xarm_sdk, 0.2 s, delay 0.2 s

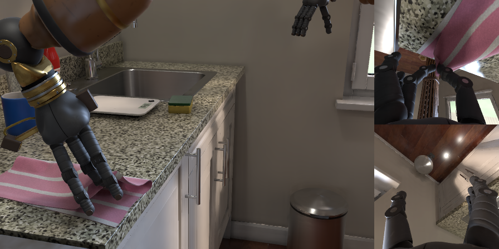R 699 -236 1114, 0 0 -100, 0 100 0, 126, tips 0 -75 145, 23 74 147, 0 74 147, -23 74 147. L 178 753 978, -14 -42 -89, 94 -33 1, 0, tips 0 9 145, 23 -77 145, 0 -8 147, -23 -77 145. Camera -432 949 1263, 82 -48 -30, -50 -86 0
right.set_servo_cartesian([699.1, -235.9, 1114.5, -179.9, 0.0, -180.0])
right.set_gripper_position(850)
right.move_thumb(0.0, -75.3, 145.1)
right.move_index(23.0, 73.6, 146.7)
right.move_middle(0.0, 73.6, 146.7)
right.move_ring(-23.0, 73.6, 146.7)
left.set_servo_cartesian([178.0, 753.1, 977.5, 179.6, 26.5, 70.4])
left.set_gripper_position(0)
left.move_thumb(0.0, 8.8, 145.3)
left.move_index(23.0, -77.5, 145.0)
left.move_middle(0.0, -7.9, 146.8)
left.move_ring(-23.0, -77.5, 145.0)

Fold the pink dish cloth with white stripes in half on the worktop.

right.set_servo_cartesian([699.2, -236.6, 1114.1, -179.9, 0.0, -180.0])
left.set_servo_cartesian([168.3, 745.2, 943.7, 178.6, 23.9, 71.4])
left.move_thumb(0.0, -5.4, 138.6)
left.move_index(23.0, -77.8, 144.7)
left.move_middle(0.0, 13.1, 136.2)
left.move_ring(-23.0, -77.8, 144.7)
